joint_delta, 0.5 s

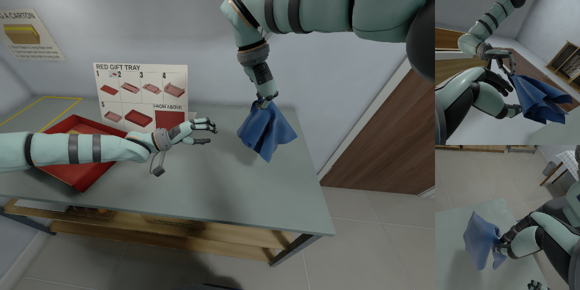R joints 137 20 -125 53 -79 120 -26, 570 -44 1066, 42 -1 -91, -79 -50 -36, 0, tips 16 27 105, 17 41 105, 2 38 105. L joints 78 74 -89 111 54 40 3, 518 90 983, 38 -79 -49, -17 46 -87, 28, tips 13 -19 105, 18 -60 106, 4 -60 105. Torso joints 194. Base. Head 8 36. Camera 179 14 1313, 67 11 -73, 14 -99 -2

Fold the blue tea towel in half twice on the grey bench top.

R502500500500500502499500t498523491i499486493m502494497 L603477416450512453757501t500500500i500500500m500499500 T499 B500500500
